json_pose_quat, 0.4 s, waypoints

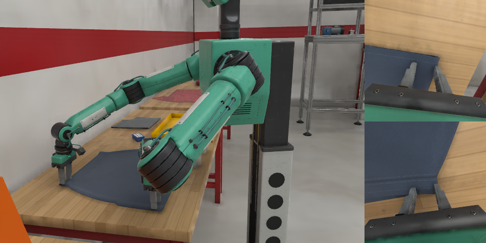R 737 -69 26, 7 -2 -100, 29 96 0, 38. L 353 167 24, 0 0 -100, 29 96 0, 38. Base. Camera 323 1170 604, -7 -96 -27, -100 8 -2
{"right": {"position": [0.737, -0.069, 0.026], "rotation": [0.035, 0.146, 0.989, -0.005], "gripper": 0.038}, "left": {"position": [0.353, 0.167, 0.024], "rotation": [0.001, -0.147, -0.989, 0.000], "gripper": 0.038}, "base": [0.000, 0.000, 0.000]}

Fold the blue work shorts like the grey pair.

{"right": {"position": [0.737, -0.069, 0.017]}, "left": {"position": [0.353, 0.165, 0.016]}}
